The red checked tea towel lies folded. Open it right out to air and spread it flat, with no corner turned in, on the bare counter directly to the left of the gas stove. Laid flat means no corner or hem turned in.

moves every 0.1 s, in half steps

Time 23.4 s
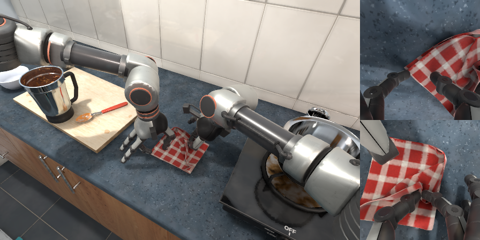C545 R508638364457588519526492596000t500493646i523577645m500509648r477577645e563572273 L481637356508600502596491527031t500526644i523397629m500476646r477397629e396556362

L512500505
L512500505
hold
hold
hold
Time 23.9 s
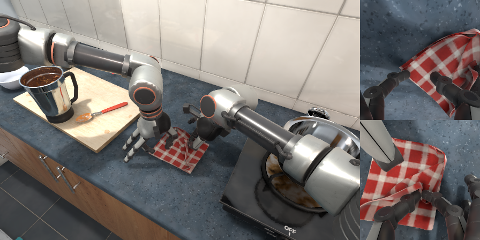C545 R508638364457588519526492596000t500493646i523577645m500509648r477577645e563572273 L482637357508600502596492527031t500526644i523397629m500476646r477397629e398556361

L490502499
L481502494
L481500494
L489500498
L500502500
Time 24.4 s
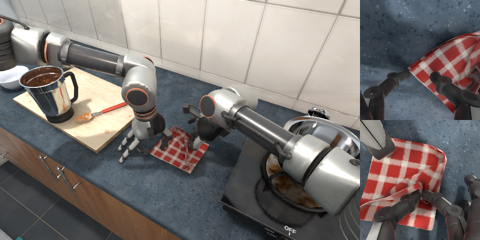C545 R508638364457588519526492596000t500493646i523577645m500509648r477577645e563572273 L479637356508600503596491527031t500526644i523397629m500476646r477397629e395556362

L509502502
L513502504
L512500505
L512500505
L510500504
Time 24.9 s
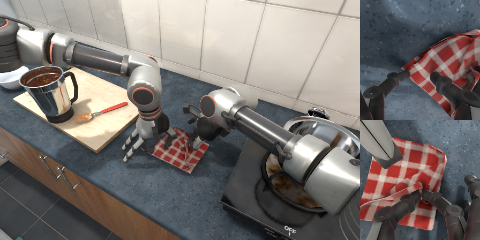C545 R508638364457588519526492596000t500493646i523577645m500509648r477577645e563572273 L482637357508600502596492527031t500526644i523397629m500476646r477397629e398556362

L507500501
hold
hold
hold
L503500503t500496500m500505500
L506500502
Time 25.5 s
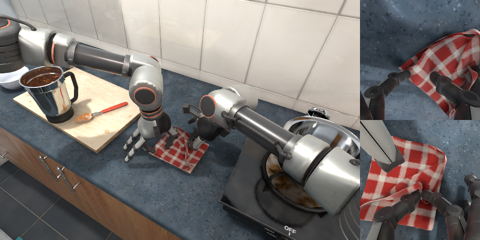C545 R508638364457588519526492596000t500493646i523577645m500509648r477577645e563572273 L483637357508600502596491527028t500524644i523397629m500478647r477397629e398557361

L509502502m500505500
L509502502t500496500m500505500
Lm500505500
L504500501t500496501m500505500
Lt500496501m500505500
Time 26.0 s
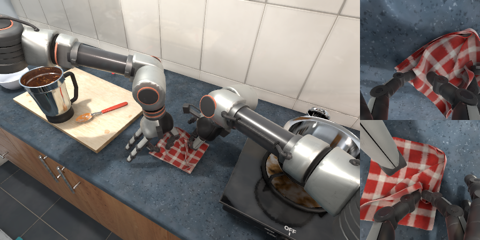C545 R508638364457588519526492596000t500493646i523577645m500509648r477577645e563572273 L485637357508600502596491527016t500519645i523397629m500486647r477397629e400557361

Lt500496500m500505500
L500502500t500495500m500505500
Lt500495500m500505500
Lt500495500m500505500
Lt500495500m500505500
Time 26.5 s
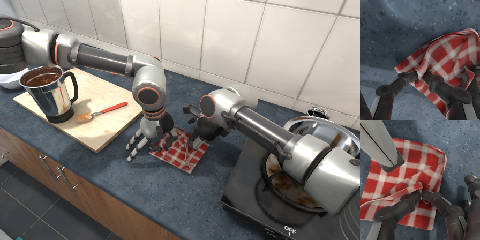C545 R508638364457588519526492596000t500493646i523577645m500509648r477577645e563572273 L484638357508600502596491527002t500513645i523397629m500493647r477397629e400557361

Lt500495500m500505500
Lt500494500m500506500
Lt500494499m500507499
Lt500497499m500504498
Lt500492497i500502502m500511495r500502502
Lt500489495i500506505m500516492r500506505
R501500501 L499498501t500487494i500506505m500518491r500506505
R506484502500502497500 L499488504500498500500i500506505r500506505
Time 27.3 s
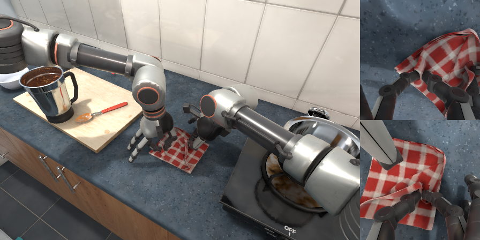C545 R508638364457588519526492596000t500493646i523577645m500509648r477577645e563572273 L484637357508600502596491528000t500511646i523402633m500494648r477402633e400557361

R510460506501504496500 L500474508501496499500i500506505r500506505
R516436509500504494500 L501458514500494497500t500488495i500506505r500506505
R519426509500504494500 L499452516500492497500i500507505r500507505
R513450506500504494500 L499468510
hold
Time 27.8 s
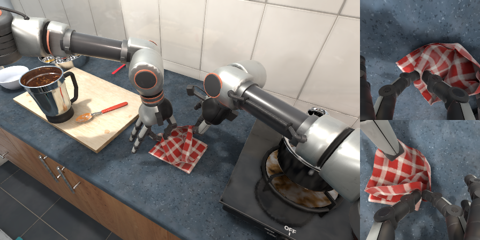C545 R512623366463590521529490595000t500493646i523577645m500509648r477577645e564564273 L484628360510599503594489532000t500511646i523411640m500494648r477411640e398552362

R500500500 L501500501i500503502r500503502
hold
hold
hold
R500500500
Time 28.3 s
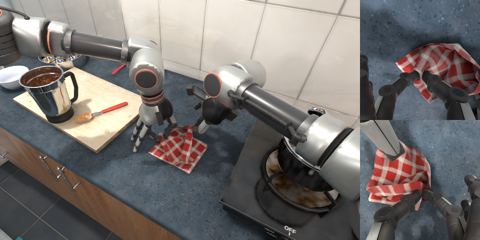C545 R512624366463590521529490595000t500493646i523577645m500509648r477577645e564564274 L485628360510599503594490532000t500511646i523413641m500494648r477413641e398552362

hold
Li500499499r500499499
hold
Li500501500r500501500
Li500503501r500503501
Li500504502r500504502
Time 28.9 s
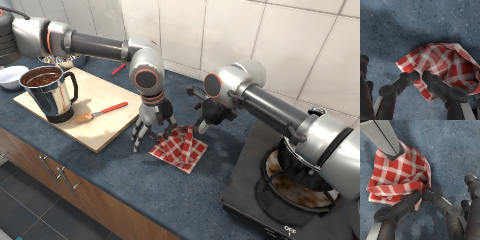C545 R512624366462590521529490595000t500493646i523577645m500509648r477577645e564564274 L485628360510599503594490532000t500511646i523415642m500494648r477415642e398552362

R503486503 L499486504500498500500i500505502r500505502
R507466504500502497500e503474500 L499464510500496500500i500505502r500505502
R513444506501504496500e503458503 L500440518501492499500i500505502r500505502
R519428509501506493500 L500422530501488496500
R523422510501508490500 L499414537501484496500
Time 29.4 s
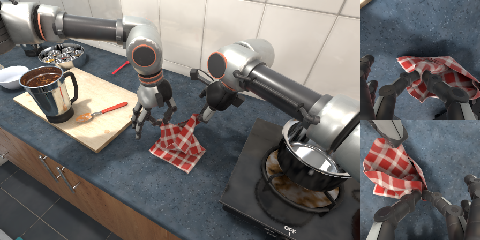C545 R516610368467592523532488594000t500493646i523577645m500509648r477577645e565556274 L485613366512599505591487539000t500511646i523422645m500494648r477422645e396547361

R525422511501508490500 L500416543501482493500
R528424514501508490500 L500420545501480493500e490462496
R529426515501508490500 L501422549501478493500e494460495
R531430514502508489500 L500424554501476493500
R532434515502510489500 L499426558502474491500
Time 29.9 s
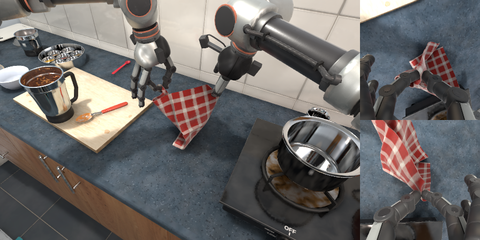C545 R524590371478594527538483591000t500493646i523577645m500509648r477577645e564544274 L485591379517598508580481557000t500511646i523422645m500494648r477422645e393537360

R532438518502512489500 L499432564501472490500
R535440521504512487500e485456502 L500438569499470489500
R537448519505512486500 L501444574501468487500
R536454516504510487500 L500450575501468487500
R535462515505510488500 L500460569501470487500
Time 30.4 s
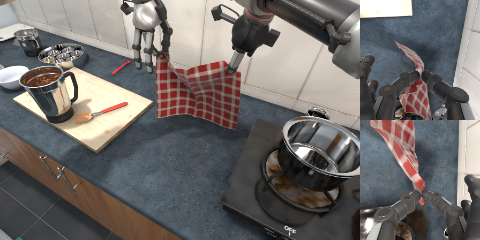C545 R534575376492595531546476586000t500493646i523577645m500509648r477577645e560534276 L485575399525596514558474577000t500511646i523422645m500494648r477422645e394532359

R531470514504510490500 L501470559499474489500
R522480511502508491500 L501478547500480492500
R516486509502504494500 L501486535501486493500
R509492505503502497500 L501492520501492496500
R503498500501502499500
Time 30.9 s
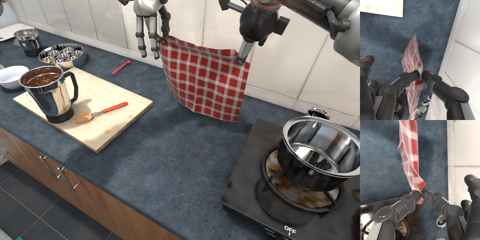C545 R539571379499594534549471583000t500493646i523577645m500509648r477577645e558531276 L485571409529594516544472585000t500511646i523422645m500494648r477422645e397532359

R500500500 L500500500
hold
hold
hold
hold
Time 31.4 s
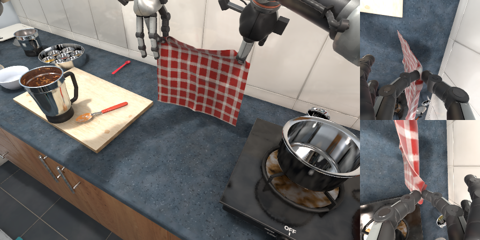C545 R539571379499594534549471582000t500493646i523577645m500509648r477577645e558531276 L485571409529594517544471585000t500511646i523422645m500494648r477422645e397532359

hold
hold
hold
hold
hold
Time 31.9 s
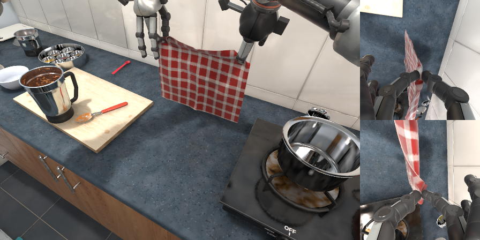C545 R539571379499594534549471582000t500493646i523577645m500509648r477577645e558531276 L485571409529594517545471585000t500511646i523422645m500494648r477422645e397532359

hold
hold
hold
hold
hold
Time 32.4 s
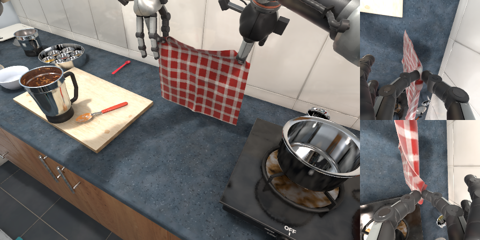C545 R539571379499594534549471582000t500493646i523577645m500509648r477577645e558531276 L485571409529594517545471585000t500511646i523422645m500494648r477422645e397532359

hold
hold
hold
hold
hold
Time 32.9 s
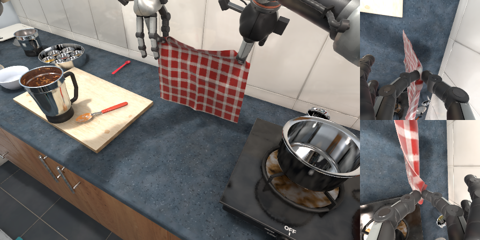C545 R539571379499594534549471582000t500493646i523577645m500509648r477577645e558531276 L485571409529594517545471585000t500511646i523422645m500494648r477422645e397532359

R501520499 L500518500
R501540499 L499540501
R503560500 L497562503
R500574497e517530493 L496572499
R492572482495500503500 L489572482496500502500
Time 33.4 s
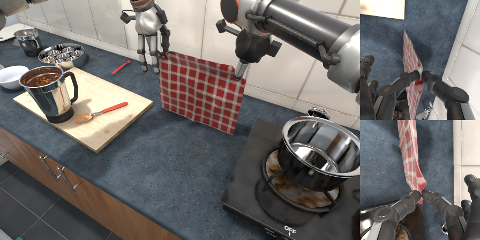C545 R539585378499594533549472583000t500493646i523577645m500509648r477577645e560537276 L484585408529594517545472585000t500511646i523422645m500494648r477422645e394537360

R482564466490498505500 L480564466490500505500
R476558455490498505500 L475558456489500506500
R474556450489498506500 L473554452489502506500
R473554449490498505500 L472556451492504506500
R473554449492496500500e519514485 L472554451495504506500
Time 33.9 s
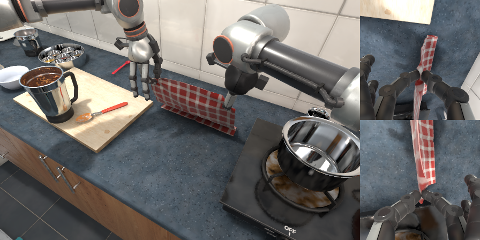C545 R532601365494597525548481586000t500493646i523577645m500509648r477577645e567544271 L477601396524597509547481586000t500511646i523422645m500494648r477422645e386544362

R470554449490494499500 L470552449496506507500
R470550449490494499500 L472552448495508509500e479508500
R473552449490492499500 L472554448495506509500
R473554449489492501500 L473552449494506510500
R472554451487494499500 L472552451494506513500
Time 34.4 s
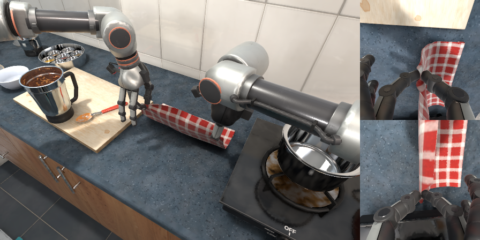C545 R524616351494599515542489590000t500493646i523577645m500509648r477577645e570549268 L469616381516599504554488584000t500511646i523422645m500494648r477422645e380547362

R472554451486494498500e501512499 L472552451494508513500
R472552448489492498500 L472554448494508510500
R470550446491492498500 L472552448495508509500
R470548446493492496500 L472548448495508509500
R472548448496494496500 L472548448495508509500
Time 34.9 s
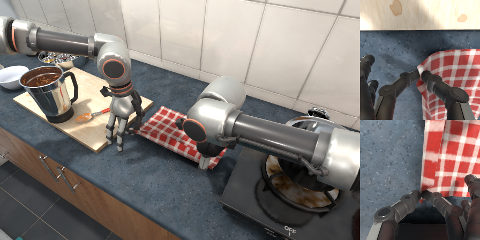C545 R516630336497600506535495593000t500493646i523577645m500509648r477577645e571554267 L461630367507600498560497580000t500511646i523422645m500494648r477422645e377553362

R475542453497494497500 L473542452496506507500
R478536459497496497500 L478534459498504506500
R483528468 L484526470499502504500
R487518478499498499500 L488518481e500498500
R494510489 L492510491499502501500e500494500
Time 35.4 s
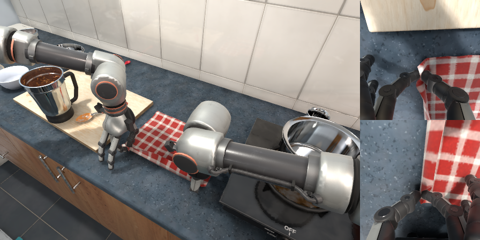C545 R511638327499600505533496594000t500493646i523577645m500509648r477577645e572559266 L456638358503600497563501578000t500511646i523422645m500494648r477422645e375555361

L497504497e503502500
hold
hold
hold
hold
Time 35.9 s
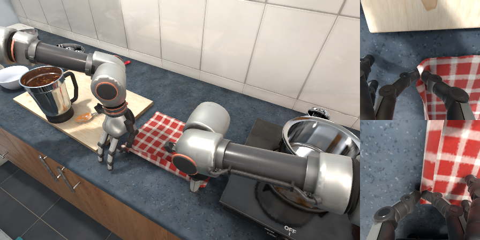C545 R511638327499600505533496594000t500493646i523577645m500509648r477577645e572559267 L456638358502600496563501578000t500511646i523422645m500494648r477422645e375555361

hold
hold
hold
hold
R508484512 L508482512501498499500
R516464527501502501500 L516464527
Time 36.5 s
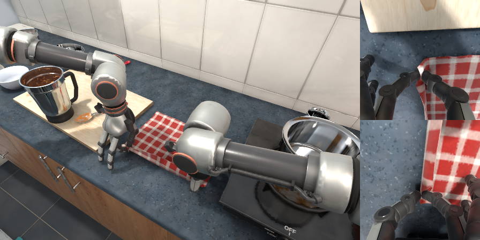C545 R511637328498600505533496594000t500493646i523577645m500509648r477577645e572558267 L457637359503600497563501578000t500511646i523422645m500494648r477422645e376555362

R524448543502504504500 L522448541501496496500
R530438551502504504500 L527436551502494494500
R533432556503506503500e493462507 L530432556502494494500
R533432559504508501500e491462508 L532434558504494493500
R533434559506508502500e491466508 L533436559505492491500
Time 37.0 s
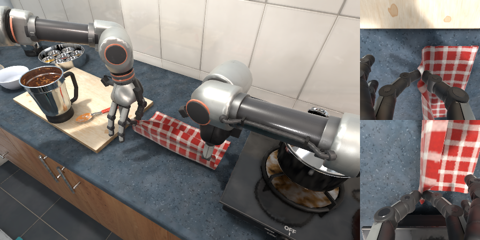C545 R519620342496600508538495592000t500493646i523577645m500509648r477577645e570550268 L464620372508600499559496581000t500511646i523422645m500494648r477422645e379548362

R533434559507506504500 L532436561505492491500
R535432560511506502500 L533432562505492488500
R533438559513508501500 L533438559506494487500
R535436560514508499500 L532438561508494488500
R536438562514508499500 L533438562506492490500
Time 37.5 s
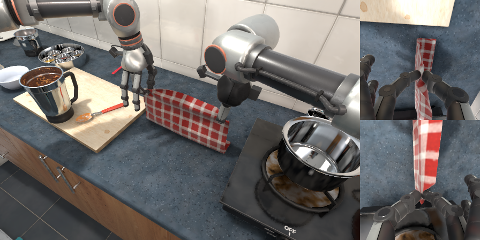C545 R528602359494598517544487589000t500493646i523577645m500509648r477577645e567544270 L474602389518598504552487584000t500511646i523422645m500494648r477422645e384543362

R535440563513508501500 L535440563506492490500
R535442563513508501500e476476518 L535442563508492488500
R535438560513506498500 L533438562509494490500
R531434555512504495500 L530436556509496492500
R525438547511502494500 L527438545511498494500
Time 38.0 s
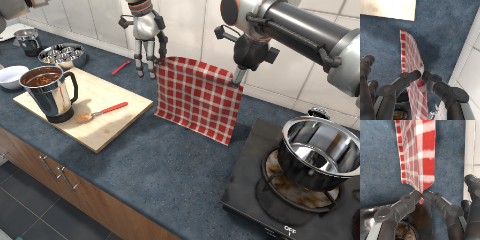C545 R538585376496596528549477584000t500493646i523577645m500509648r477577645e560537276 L483585406526596511546477586000t500511646i523422645m500494648r477422645e395538360

R521448537510500495500 L522446536510498495500
R516460527507500495500 L516458527507498495500
R511470521505502497500 L510470519505498497500
R503484511 L505486510
L502496504
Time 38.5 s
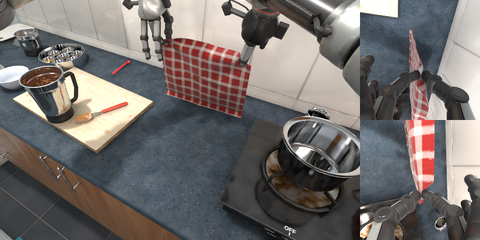C545 R541575383499594533549471582000t500493646i523577645m500509648r477577645e555534279 L487575413529594517544471585000t500511646i523422645m500494648r477422645e401535359

hold
hold
hold
R500500500
hold
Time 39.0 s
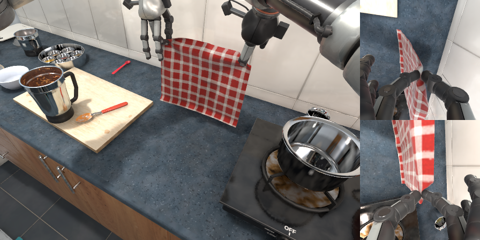C545 R542575383499594534549471582000t500493646i523577645m500509648r477577645e555534279 L487575413529594517544471585000t500511646i523422645m500494648r477422645e401535359

hold
hold
hold
hold
hold
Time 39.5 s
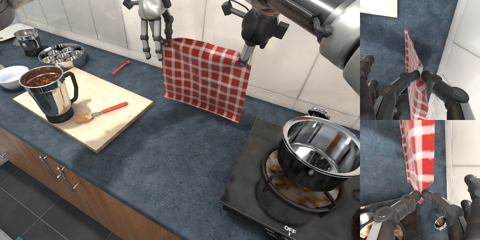C545 R542575383499594534549471582000t500493646i523577645m500509648r477577645e555534279 L487575413529594517544471585000t500511646i523422645m500494648r477422645e401535359

hold
hold
hold
hold
hold
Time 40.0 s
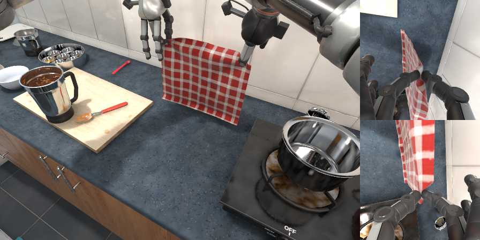C545 R542575383499594534549471582000t500493646i523577645m500509648r477577645e555534279 L487575413529594517544471585000t500511646i523422645m500494648r477422645e401535359

hold
hold
hold
hold
hold
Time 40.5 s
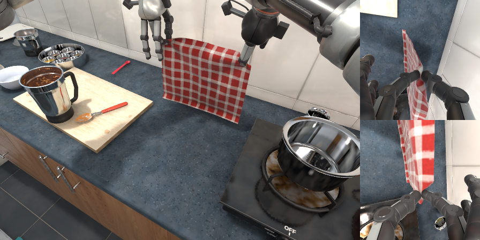C545 R542575383499594534549471582000t500493646i523577645m500509648r477577645e555534279 L487575413529594517544471585000t500511646i523422645m500494648r477422645e401535359

hold
hold
hold
hold
R519506533515500492500 L517506532515500492500
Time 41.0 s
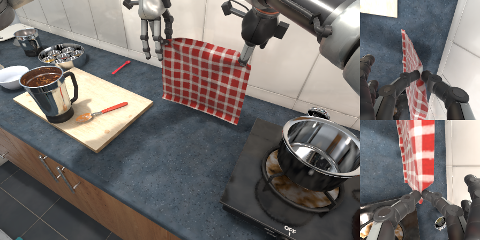C545 R542575383499594534549471582000t500493646i523577645m500509648r477577645e555534279 L487575413529594517544471585000t500511646i523422645m500494648r477422645e401535359

R536510564530502484500e498514506 L535512563530498484500
R541514574536504481500e499518504 L541516574536496481500
R532520558532504483500 L533518556530496481500
R483542471503500500500 L486540471503500497500e452506508
R434566385473496516500 L437566385473504516500e417496509
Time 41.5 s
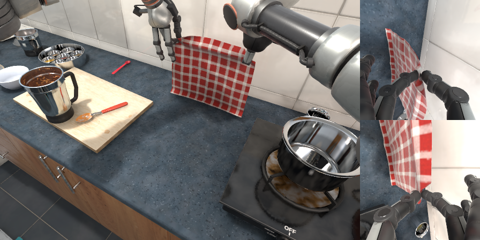C545 R547581393509585551546451574000t500493646i523577645m500509648r477577645e557539279 L493581424538585535538451578000t500511646i523422645m500494648r477422645e399538360

R424588357460494518500 L420588359463506523500e418512508
R430606371460494515500 L429606372465506525500
R439614392464492513500e528532477 L439614392470508524500
R445608403468490509500 L445608403474510523500
R448594405475490504500 L448594405483512519500
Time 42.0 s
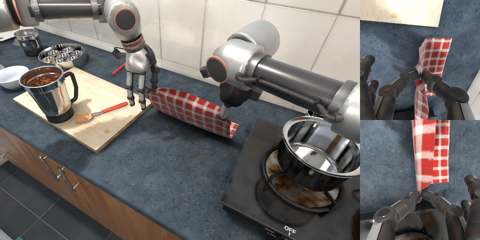C545 R529609360496597522545482588000t500493646i523577645m500509648r477577645e569546269 L474609390520598508550482585000t500511646i523422645m500494648r477422645e382545362

R449582407480490501500 L449582407488510516500
R451574414482490500500 L452576412492510515500
R457572425484490499500e505526497 L459572423492510515500
R462566434489490498500e504522496 L462566434491510513500
R467558441493492496500e501522499 L468556439494508510500
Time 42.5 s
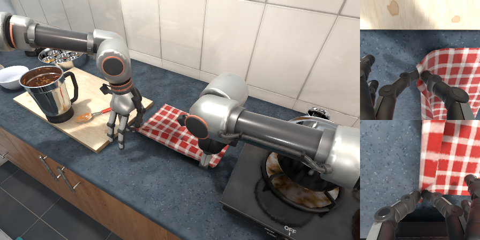C545 R516629337496600508536494593000t500493646i523577645m500509648r477577645e571554267 L462629368508600500560495580000t500511646i523422645m500494648r477422645e377551362

R472546448496494496500 L472546448495506509500
R478534459497496497500 L478534462496506507500
R487526472 L486526474
R492516485499498499500 L491518484497502503500
R495508493 L495508493
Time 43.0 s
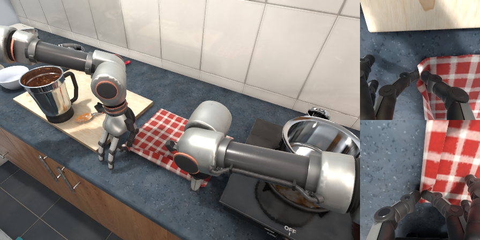C545 R511638328498600505533495594000t500493646i523577645m500509648r477577645e572559266 L456638358502600497563501578000t500511646i523422645m500494648r477422645e376555361

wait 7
L500500500
hold
hold
hold
R500500497t500510495i500502499m500483492r500502499 L499500499t500489495i500499500m500516492r500499500
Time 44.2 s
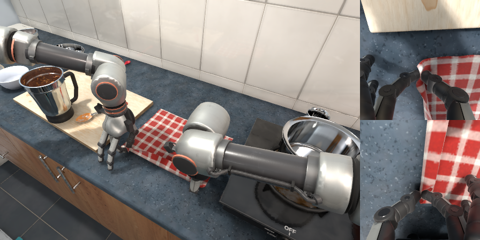C545 R511638327499600505533496594000t500493646i523577645m500509648r477577645e572559267 L456638358502600496563501578000t500511646i523422645m500494648r477422645e376555362

R500498494t500501497i500510495m500493495r500510495 L496500496t500497497i500491495m500506495r500491495e501494501
R498498493t500490499i500517490m500505498r500517490 L495500493t500507499i500483491m500492498r500483491
R498500493t500485500i500518489m500512499r500518489 L495500493t500512499i500482489m500486499r500482489
R497500495t500484500i500515489m500514500r500515489 L494502495t500513500i500487491m500484500r500487491
R498500496t500491500i500510492m500509500r500510492 L494502495t500508500i500494495m500490500r500492493
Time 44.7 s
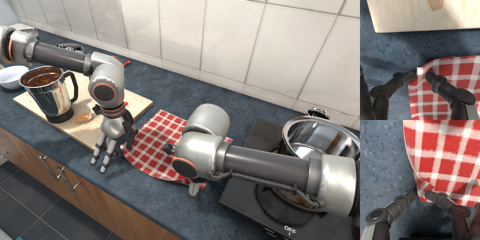C545 R510638326499600505533496594020t500481645i523597634m500518647r477597634e572559266 L455638356502600496563501578019t500520645i523404635m500482646r477404635e375554361

R498500496i500506495m500503500r500506495 L494500495m500496500r500493494
R498500493 L495500493t500501500
R498500493 L495500493i500496496r500496496
R497500495 L497500495
hold
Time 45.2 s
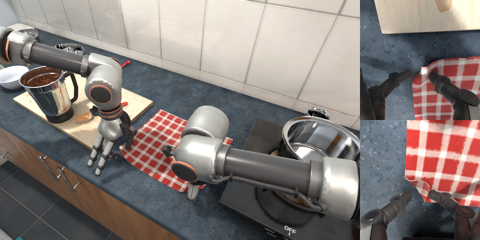C545 R510638324499600505533496594027t500477645i523603629m500521647r477603629e573559265 L454638355502600497563501578027t500523645i523402633m500478646r477398630e374554361

Li500494494
Li500493494
hold
R500496500t500503500m500497500 L500500500501504501500t500497500i500497497m500502500
R499482510t500505500m500495500 L499502504500524506500t500491500m500508500
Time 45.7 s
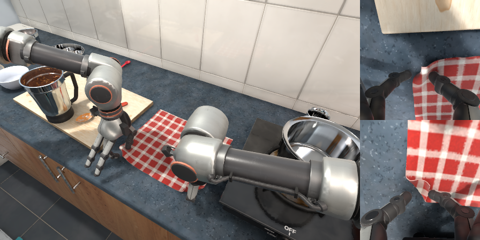C545 R510638324499600505533496594026t500477645i523603629m500521647r477603629e573558266 L454638355502600497564501577026t500523645i523397629m500479646r477397629e374554361

R500468521499496499500t500503500m500498500 L500502508499544510500t500496500m500503500
R495474530496480499500t500504499i500498502m500495499r500498502 L501502511498550511500t500496498i500502502m500506498r500503503
R491488535494462498500t500502500i500499500m500498500r500499500 L501502511498548509500t500498500i500499500m500502500r500500501
R489498533494454498500t500503499i500499501m500496499r500499501 L503502508499536504500t500496500m500503500
R488498529494454498500t500501500i500501499m500500501r500501499e472490529 L505502507499522501500t500497501m500502501
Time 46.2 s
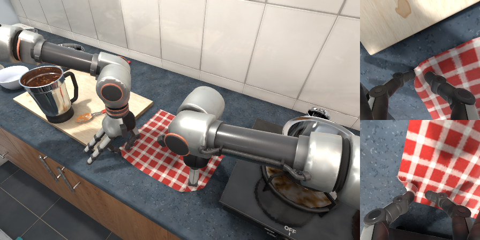C545 R508633332499600501509499600016t500482645i523601630m500515646r477601630e567555271 L454639357493600496589508545012t500515644i523398630m500485646r477398629e379554362

R490500523496456499500e475492526 L504502504499512501500t500497501m500504501
R493506520496460499500 L504502501t500501500m500501500
R496518513497476500500 L504502501t500497499i500501500m500507498r500500499
R499530504 Lt500494498i500504503m500510496r500504503
R501528499500498500500 Li500507505r500506505
